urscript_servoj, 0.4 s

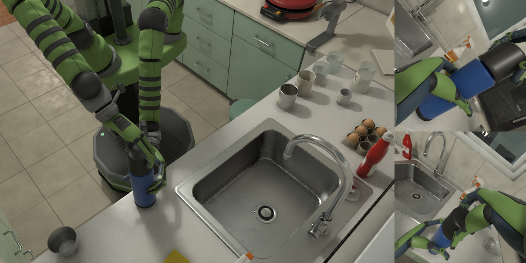R joints 31 15 19 112 -14 8 -18, 643 -376 240, 15 3 -99, 98 14 15, 77, tips 10 -4 146, 25 87 144, 7 89 144. L joints -51 86 -14 79 16 -60 82, 644 -398 115, 32 -95 -1, -95 -32 0, 75, tips 15 3 146, 23 -87 145, 6 -88 145. Torso joints 498. Camera 1202 -651 1046, -48 44 -76, 67 74 1
servoj([0.5498, 0.2601, 0.3375, 1.9483, -0.2529, 0.1464, -0.3122]) # right
rq_move(88) # right
set_thumb([0.010, -0.004, 0.146]) # right
set_index([0.025, 0.087, 0.144]) # right
set_middle([0.007, 0.089, 0.144]) # right
servoj([-0.8927, 1.5041, -0.2392, 1.3755, 0.2867, -1.0540, 1.4316]) # left
rq_move(92) # left
set_thumb([0.015, 0.003, 0.146]) # left
set_index([0.023, -0.087, 0.145]) # left
set_middle([0.006, -0.088, 0.145]) # left
set_torso([0.498])

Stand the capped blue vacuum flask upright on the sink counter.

servoj([-0.1113, 0.2555, -0.3635, 1.9880, -0.4671, 0.0728, 0.1420]) # right
rq_move(121) # right
set_thumb([0.022, 0.021, 0.150]) # right
set_index([0.021, 0.059, 0.139]) # right
set_middle([0.006, 0.074, 0.142]) # right
servoj([-0.8987, 1.5067, -0.2366, 1.3696, 0.3181, -1.0527, 1.4116]) # left
rq_move(126) # left
set_thumb([0.016, -0.023, 0.149]) # left
set_index([0.022, -0.060, 0.140]) # left
set_middle([0.006, -0.074, 0.141]) # left
